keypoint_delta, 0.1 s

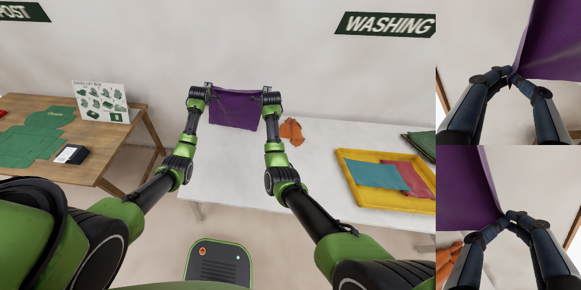R 272 482 765, 20 7 98, 2 -100 7, 0, tips 0 -6 146, 12 4 147, -12 3 147. L -48 482 808, 17 7 98, -1 100 -7, 0, tips 0 7 146, 12 -2 148, -12 -4 148. Base. Head 8 52. Camera 861, 0 79 61, 100 0 0

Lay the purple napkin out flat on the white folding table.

R500511492500505501500496501t500515493i500487494m500488494 L498511493498498501498498501t500484492i500512494m500513494 B500500500
